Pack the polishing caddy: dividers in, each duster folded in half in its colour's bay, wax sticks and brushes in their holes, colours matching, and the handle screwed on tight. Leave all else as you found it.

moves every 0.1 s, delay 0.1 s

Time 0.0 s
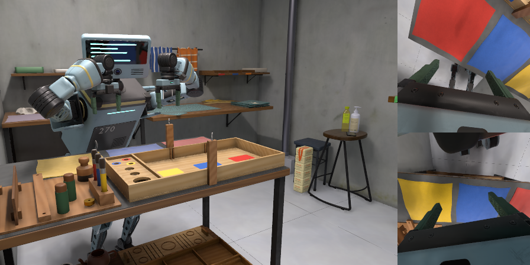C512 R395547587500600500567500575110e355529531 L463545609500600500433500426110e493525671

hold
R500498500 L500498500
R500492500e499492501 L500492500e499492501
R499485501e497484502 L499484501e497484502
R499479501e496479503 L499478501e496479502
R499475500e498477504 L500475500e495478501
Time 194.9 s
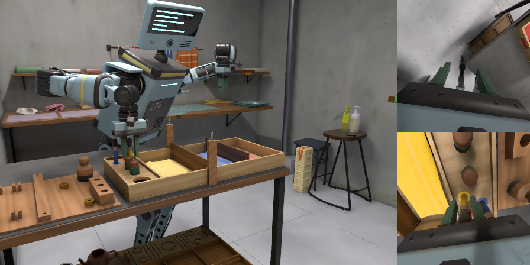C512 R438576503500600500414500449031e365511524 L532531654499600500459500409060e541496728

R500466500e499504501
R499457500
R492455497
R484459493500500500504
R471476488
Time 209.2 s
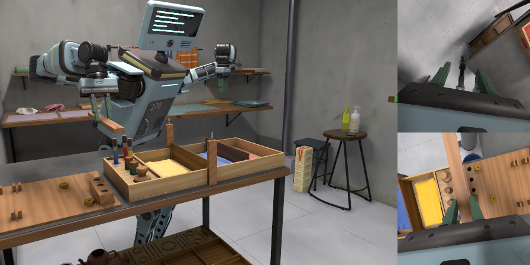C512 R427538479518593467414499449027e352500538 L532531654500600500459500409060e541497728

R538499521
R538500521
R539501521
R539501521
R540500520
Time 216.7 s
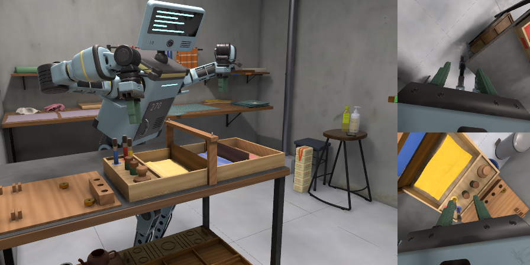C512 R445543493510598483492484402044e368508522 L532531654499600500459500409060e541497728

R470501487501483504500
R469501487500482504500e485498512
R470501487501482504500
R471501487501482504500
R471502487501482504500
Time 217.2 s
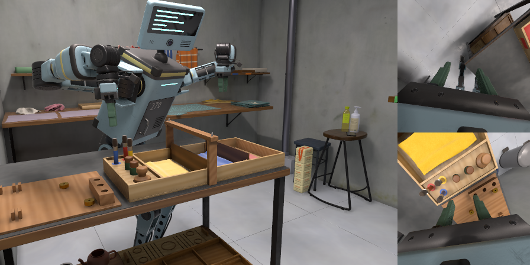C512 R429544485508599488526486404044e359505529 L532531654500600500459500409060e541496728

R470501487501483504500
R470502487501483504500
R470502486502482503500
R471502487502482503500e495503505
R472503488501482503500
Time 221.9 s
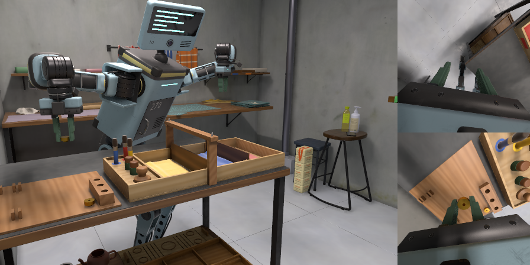C512 R397551475501600500598499521027e351506537 L532531654500600500459500409060e541496728

R526488526501482500500e501500499
R528492529500482500500e500501499
R529494530500482500500
R529496530501482500500
R530497529501482500500
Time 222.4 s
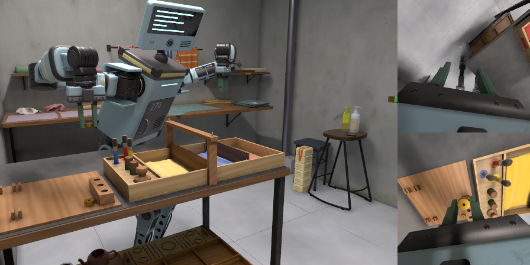C512 R411545490500600499585500553027e352506537 L532531654500600500459500409060e541496728

R529497528500482500500
R529497528500482499500e510506489
R529497529501481499500
R528496529501481500500
R528497528500482500500
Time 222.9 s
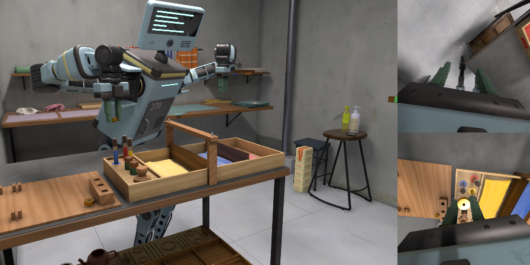C512 R427543506500600500561500579027e357508531 L532531654499600500459500409060e541497728

R529498528500482500500
R528498529501482500500
R528498529501482500500
R528498528500482500500
R527497527500482500500
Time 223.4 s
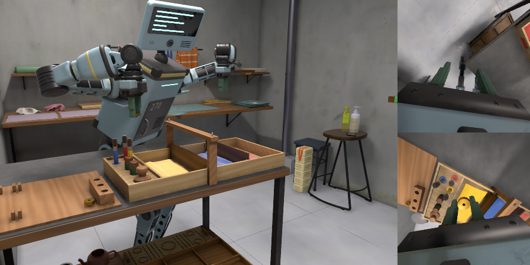C512 R442542522500600500530500595027e369510522 L532531654500600500459500409060e541497728

R527497527500482500500
R527497527500482500500
R528496528501482500500
R528496528501482500500
R528497528500482500500e551507489
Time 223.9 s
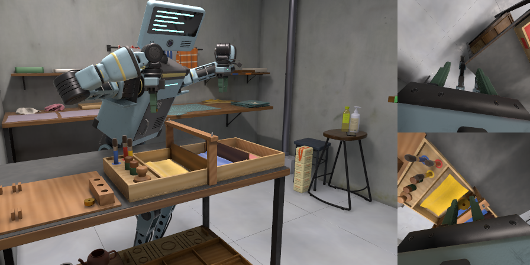C512 R457540537500600500495500600027e392516511 L532531654500600500459500409060e541497728

R526498527500482499500
R516504518500485499500
R506511508500490500500
R501510502500495500500
hold
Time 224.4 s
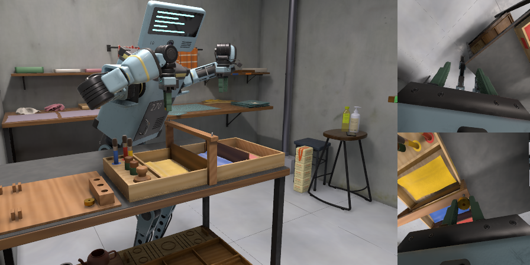C512 R468541549500600500467500594027e410519508 L532531654499600500459500409060e541497728

hold
hold
R501501499
R501503499
R501505500
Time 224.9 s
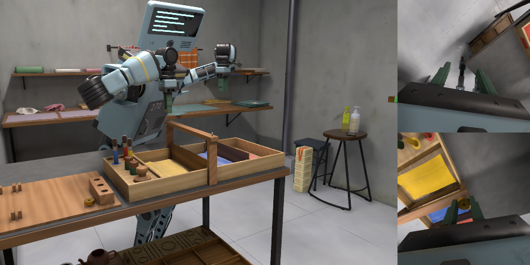C512 R468543549500600500466500594027e410519508 L532531654499600500459500409060e541497728

R501506500
R501506499
R500506499
R500505500
R500503500
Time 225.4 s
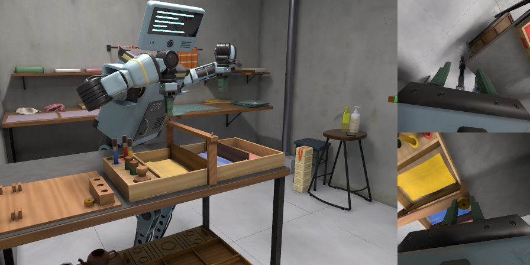C512 R468546548500600500466500594027e409520508 L532531654499600500459500409060e541497728

hold
hold
R500500500
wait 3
R500501501
R500502501
R501502501
hold
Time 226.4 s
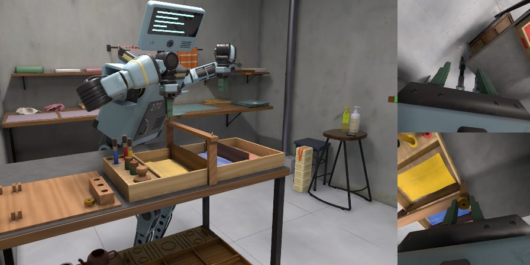C512 R468547548500600500466500594027e409521508 L532531654499600500459500409060e541497728

R500501500
hold
hold
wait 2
R500501501
hold
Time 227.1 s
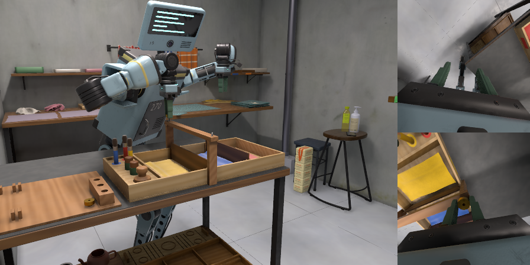C512 R468548549500600500466500594027e409521508 L532531654499600500459500409060e541497728

R500502500
R500502499
R500502500
hold
hold
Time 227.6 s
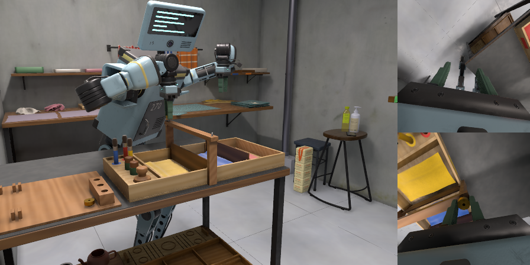C512 R468549549500600500466500594027e408521508 L532531654499600500459500409060e541497728

hold
R500501500
hold
R500502500
R500502500
R500502500
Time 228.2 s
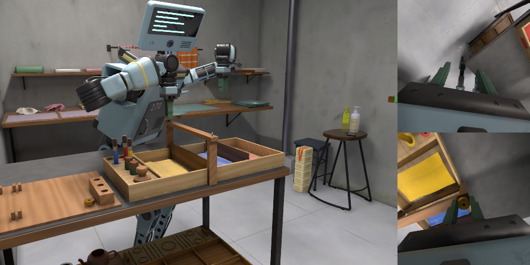C512 R468549549500600500466500594027e408521509 L532531654499600500459500409060e541497728

hold
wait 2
R500500500
R500501500
hold
R500501500
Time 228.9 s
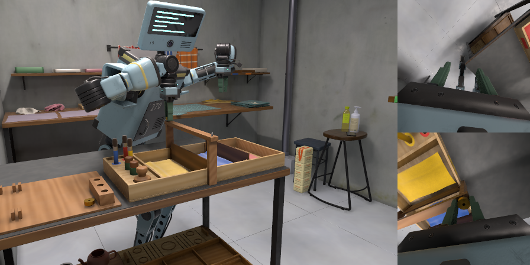C512 R468550549500600500466500594028e408521509 L532531654499600500459500409060e541497728

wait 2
R500501500500509500500
R500501500500519500500
R500501501501529500500
R500501501501538500500
R501501501500544500500
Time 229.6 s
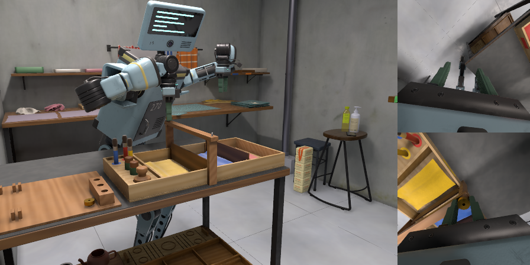C512 R468550549500600500491500600027e408521509 L532531654499600500459500409060e541497728

R501501501500546500500e499497500
R501501501501547500500
R501501500501548500500
R501501500500548500500
R501500500500548500500
